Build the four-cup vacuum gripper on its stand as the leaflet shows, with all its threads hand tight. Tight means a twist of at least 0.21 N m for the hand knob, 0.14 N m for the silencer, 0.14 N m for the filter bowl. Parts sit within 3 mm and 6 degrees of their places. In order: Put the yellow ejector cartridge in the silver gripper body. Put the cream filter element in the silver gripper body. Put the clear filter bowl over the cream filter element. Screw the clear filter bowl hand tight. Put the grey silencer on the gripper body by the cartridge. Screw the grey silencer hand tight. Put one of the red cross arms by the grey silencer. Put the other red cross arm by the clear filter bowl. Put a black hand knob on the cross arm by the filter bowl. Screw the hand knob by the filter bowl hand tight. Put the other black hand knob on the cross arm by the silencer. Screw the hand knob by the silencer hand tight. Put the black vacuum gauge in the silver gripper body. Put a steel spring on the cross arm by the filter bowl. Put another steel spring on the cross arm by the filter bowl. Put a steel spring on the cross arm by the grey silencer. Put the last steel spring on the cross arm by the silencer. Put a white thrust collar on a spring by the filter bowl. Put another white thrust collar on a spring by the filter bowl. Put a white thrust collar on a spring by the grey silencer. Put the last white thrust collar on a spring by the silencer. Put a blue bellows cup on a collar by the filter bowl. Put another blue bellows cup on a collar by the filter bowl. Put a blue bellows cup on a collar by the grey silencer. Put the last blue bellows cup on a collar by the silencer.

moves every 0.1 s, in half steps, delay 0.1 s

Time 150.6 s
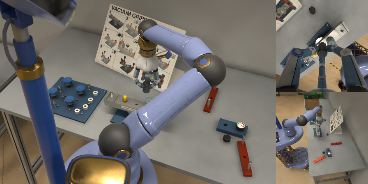C543 R508739518499600501492501400022t500482646i517510646m483510646e553665449

R432512502500468500500i480490489m518488489
R438518502500474500500
R446522502501482502500e488516537
R456524501
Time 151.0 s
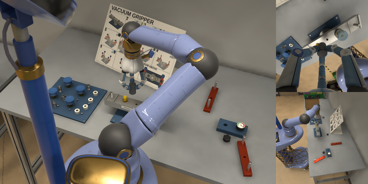C543 R494742518500600501514501401022t500482646i517510646m483510646e549666457

R469522501
R481514499
R489508499500500500500
R494504500
